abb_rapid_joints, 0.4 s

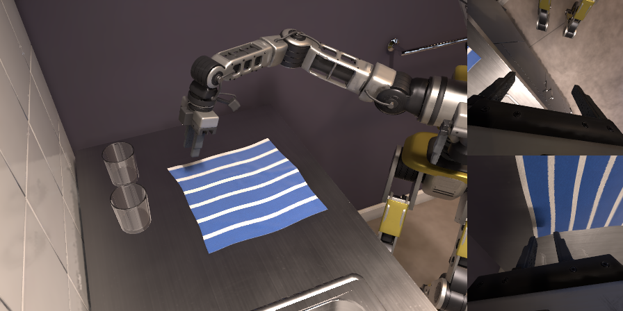R joints -5 108 6 67 -79 81 -164, 387 -658 989, 23 -18 -96, 58 81 -1, 32. L joints 114 0 -68 81 112 -114 90, 337 -55 1102, 0 0 -100, 0 100 0, 110. Torso joints 305. Camera 1040 -223 1637, -68 -33 -66, -41 91 -3
T_ROB_R: MoveAbsJ [-4.9,107.5,5.6,67.4,-79.2,80.7,-164.2], vmax, fine, tool0;
T_ROB_R: g_MoveTo 32.5;
T_ROB_L: MoveAbsJ [114.0,0.3,-67.8,80.9,112.2,-114.0,90.1], vmax, fine, tool0;
T_ROB_L: g_MoveTo 110.0;
Set_torso [304.7];

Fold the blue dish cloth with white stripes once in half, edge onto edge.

T_ROB_R: MoveAbsJ [-23.3,110.3,13.0,54.6,-72.3,72.1,-167.7], vmax, fine, tool0;
T_ROB_L: MoveAbsJ [114.0,0.4,-67.8,81.0,112.3,-114.0,90.2], vmax, fine, tool0;
